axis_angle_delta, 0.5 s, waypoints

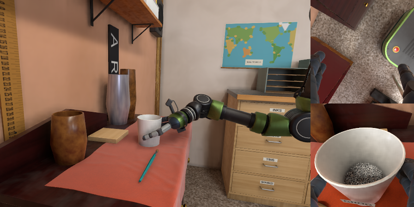R 652 -158 945, 89 16 -42, 17 -98 -1, 107, tips 0 -62 146, 12 62 147, -12 62 147. L 345 230 654, 15 -8 -99, -87 -48 -9, 126, tips 0 75 145, 12 -74 147, -12 -74 147. Camera 474 492 1164, 23 -96 -16, -97 -24 3

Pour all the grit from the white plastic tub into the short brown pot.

right rotation: -0.98 -0.18 0.01 0.7; gripper: 9.2; thumb: 0.0 0.9 0.0; index: 0.0 -0.7 0.0; middle: 0.0 -0.7 0.0
left position: 0.0 0.0 -0.1
